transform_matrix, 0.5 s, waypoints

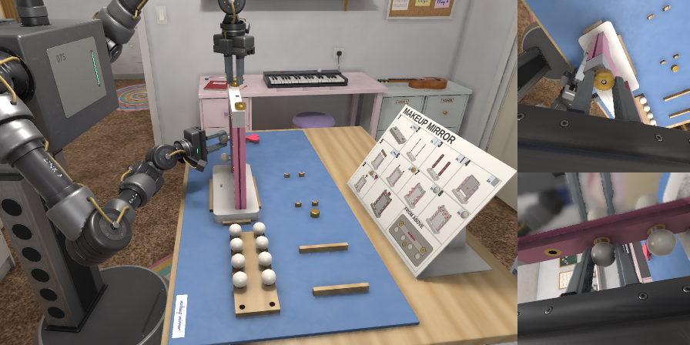R 467 106 952, 68 73 -1, 0 -1 -100, 28. L 511 117 1135, 0 -1 -100, 87 -49 0, 25. Base. Camera 672 -888 1386, -8 87 -48, 100 9 0
right matrix: 0.729 -0.002 0.685 0.467 -0.685 -0.005 0.729 0.106 0.002 -1.000 -0.005 0.952; gripper: 0.028
left matrix: 0.488 0.873 0.001 0.511 0.873 -0.488 -0.007 0.117 -0.006 0.004 -1.000 1.135; gripper: 0.025
base: 0.000 0.000 0.000

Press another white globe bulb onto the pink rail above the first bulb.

right matrix: 0.722 -0.002 0.692 0.467 -0.692 -0.005 0.722 0.105 0.001 -1.000 -0.005 0.952; gripper: 0.052
left matrix: 0.487 0.873 0.002 0.512 0.873 -0.487 -0.006 0.117 -0.005 0.005 -1.000 1.135; gripper: 0.000
